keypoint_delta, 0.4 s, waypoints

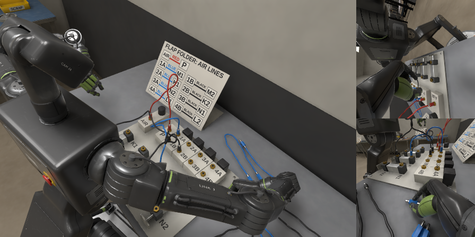R 239 823 370, -50 74 -44, -70 -5 71, 0, tips 18 36 123, 16 56 124, 6 44 63, -10 41 57, -22 41 51. L -300 615 753, 61 79 -8, 13 0 99, 13, tips 15 -27 124, 15 -67 125, 6 -44 74, -10 -41 66, -21 -39 60. Base. Camera 826, 4 71 70, 100 -6 0

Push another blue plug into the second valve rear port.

R499497500t501519492i504481492m500501498r499501498l500500500 L500500500499500495501500504t500500500i500500500m500500500r500500499l500500500 B500500500
